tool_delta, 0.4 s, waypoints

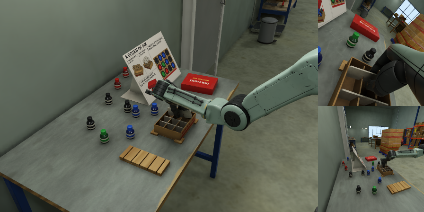R 92 788 1098, 8 99 10, 64 -13 76, 0, tips 19 46 148, 22 67 150, 8 54 76, -14 52 68. Base. Camera 842, -1 56 83, 100 1 0

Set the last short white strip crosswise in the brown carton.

R500501497500500500505t501494500i499506500m500500509r500496511 B500500500
